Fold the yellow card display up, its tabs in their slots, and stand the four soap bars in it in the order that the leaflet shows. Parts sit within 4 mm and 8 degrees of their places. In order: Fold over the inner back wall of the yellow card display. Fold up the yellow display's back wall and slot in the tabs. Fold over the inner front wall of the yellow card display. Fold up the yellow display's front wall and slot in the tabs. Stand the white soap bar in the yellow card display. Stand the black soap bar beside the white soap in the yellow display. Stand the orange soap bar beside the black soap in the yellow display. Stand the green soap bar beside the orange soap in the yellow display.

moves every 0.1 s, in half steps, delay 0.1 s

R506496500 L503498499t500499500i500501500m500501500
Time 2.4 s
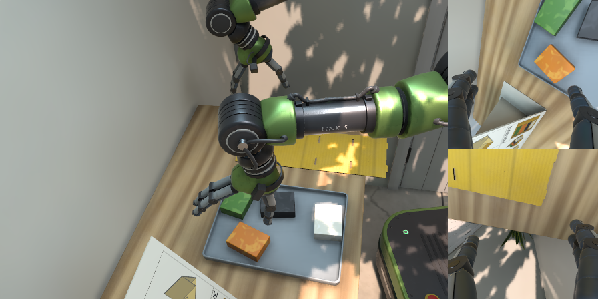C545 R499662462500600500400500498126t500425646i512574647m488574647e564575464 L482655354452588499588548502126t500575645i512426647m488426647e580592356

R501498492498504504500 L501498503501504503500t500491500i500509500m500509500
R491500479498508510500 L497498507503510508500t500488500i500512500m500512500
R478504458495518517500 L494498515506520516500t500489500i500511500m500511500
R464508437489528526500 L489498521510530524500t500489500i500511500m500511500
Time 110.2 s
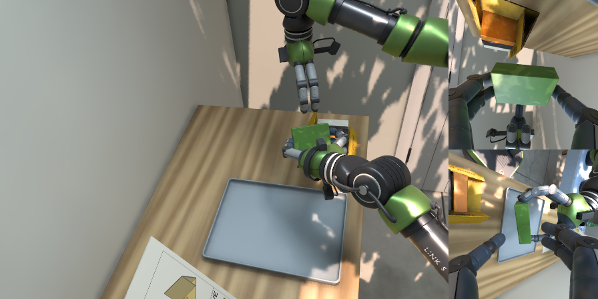C545 R526640409503577436504436424051t500465645i512534646m488534646e599603391 L526652396496541591400500496075t500547645i512454647m488454647e590646273

R504540460t500512500i500488500m500488500
R504532469
R504520480t500512500i500488500m500489500
Rt500512500i500488500m500489500
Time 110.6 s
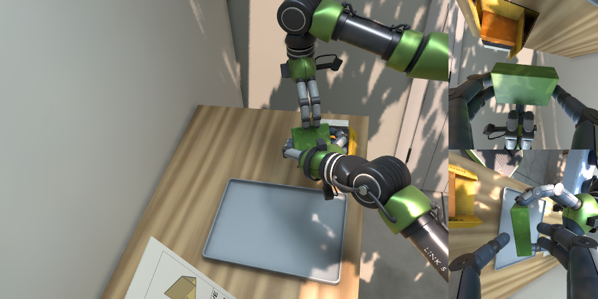C545 R526646403503577436503436423034t500474645i512525647m488525646e601608387 L526652395496541591400500496075t500547645i512454647m488454647e590646273

Rt500502500i500498500m500499500
Rt500506497i500497498m500497498 Lt500483499i500514499m500513499
Rt500513494i500492496m500492497 Lt500494500i500505500m500504500
Rt500517492i500488495m500488495 Lt500501500i500499500m500499500
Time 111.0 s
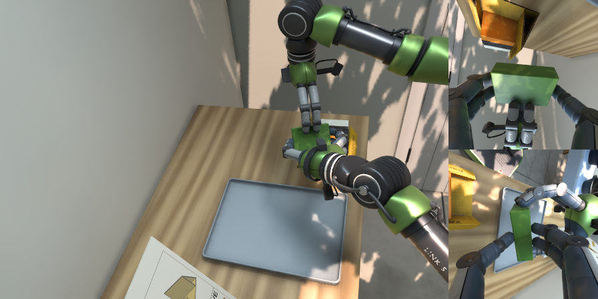C545 R526648402503577436503436423022t500480645i512519646m488519646e601609386 L526652395496541591400500496075t500547645i512454647m488454647e591646273

Lt500502500i500498500m500498500
Rt500516494i500487496m500487496 Lt500503500i500497500m500497500
R503498499 Lt500504500i500496500m500496500
Ri500486495 Lt500512500i500489500m500489500
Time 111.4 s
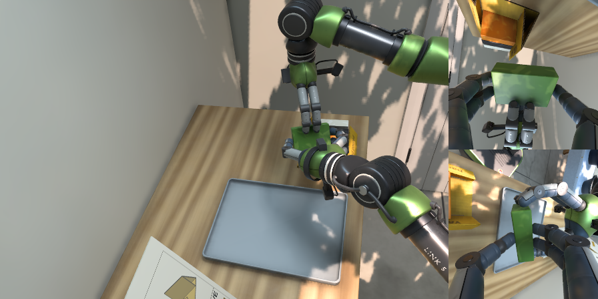C545 R526648402503577436503436423020t500482644i512519646m488519645e601609386 L526652395496541591400500496080t500549645i512452647m488452647e590646273

Lt500510500
R503498499
Lt500502500
hold
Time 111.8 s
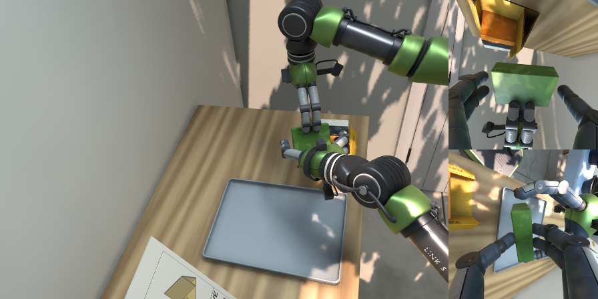C545 R526648402503577436503436423020t500482644i512519646m488519646e601609386 L526652395496541591400500496101t500560645i512441647m488441647e590646273

L502496494
R504498502504500500500 L504492486
R503500508513504499500 L503484467
R506502511525508497500 L504476445
R511504515536510496500 L498472421
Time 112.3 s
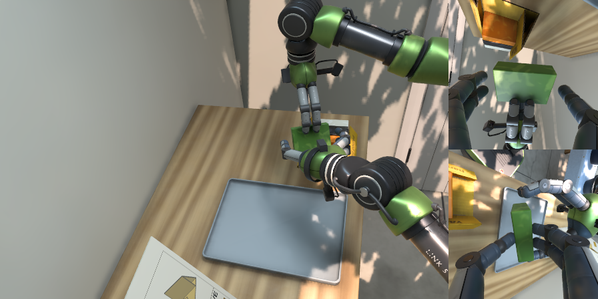C545 R526648403503578438503438422020t500482644i512519646m488519646e601609386 L526651394496541591400500496102t500560645i512441647m488441647e591646271

R518504514543512496500 L496472405
R523502512545514495500 L492474395
R526504511547514496500 L490476394502500501500
R529504508548514494500 L490480409
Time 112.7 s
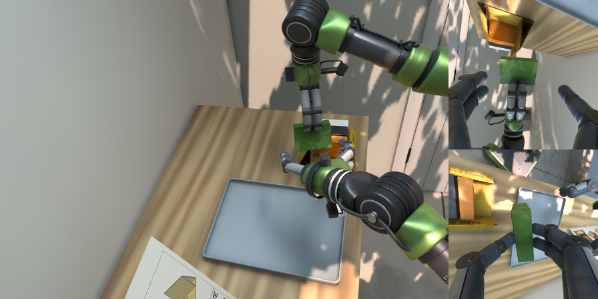C545 R528649405501590456496456410020t500482644i512519646m488519646e603614381 L525647380496541591400500496102t500560645i512441647m488441647e598644264

R533504505548514494500 L494486432
R532504501548514494500 L497490460
R532506501547514496500
R529506497547514496500m500486495
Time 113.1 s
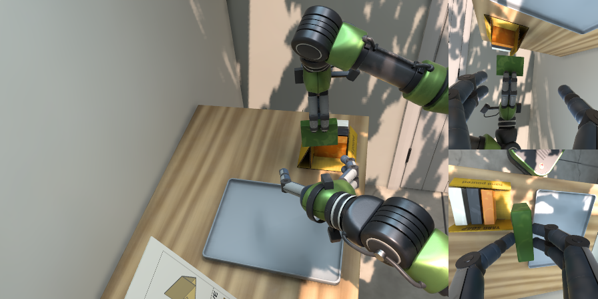C545 R532650407501598481488481403020t500482644i512519646m488519646e607620374 L524645367496541591400500496102t500560645i512441647m488441647e606642261

R528508496545514495500
R524510495546514493500
R519512495546512493500
R513512495539510495500
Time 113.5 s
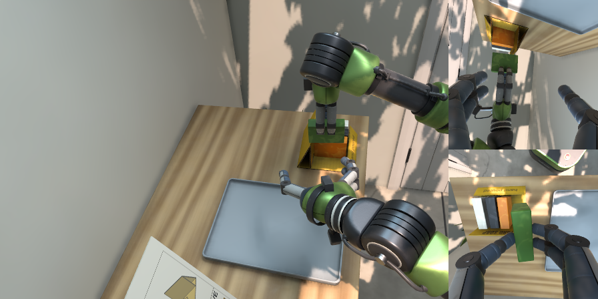C545 R537652407504600507480508402020t500482644i512519646m488519646e611625367 L523644366496541591400500496102t500560645i512441647m488441647e607642261

R509510495531508498500
hold
hold
hold
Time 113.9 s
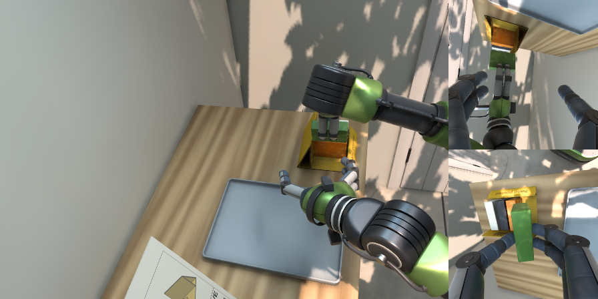C545 R538654407506596525475526407020t500482644i512519646m488519646e612627362 L523644366496541591400500496102t500560645i512441647m488441647e607642261

hold
hold
R504512500 L500498489
R504526500 L498496480
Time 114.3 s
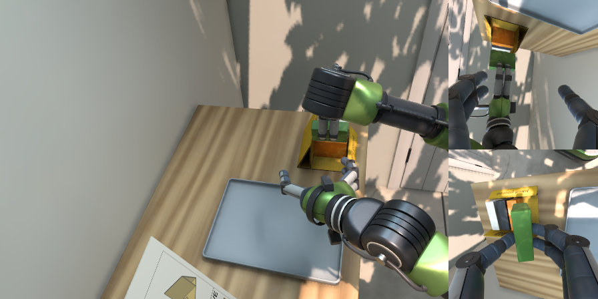C545 R538654407507596527475527407020t500482644i512519646m488519646e612627362 L523644366496541591400500496102t500560645i512441647m488441647e607642261

R506548502497502501500 L494494463
R505566504495502502500 L491492455
R507574505 L494492458
R506576502495500502500 L495494470
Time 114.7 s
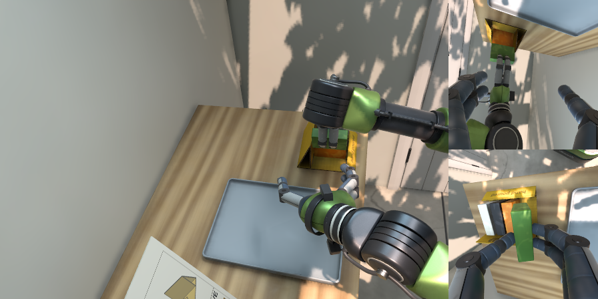C545 R538662408506597525474526407020t500482644i512519646m488519646e614628362 L522644361496541591400500496102t500560645i512441647m488441647e609642261

R504568502t500515495
R504560500
R503548499
R503538499
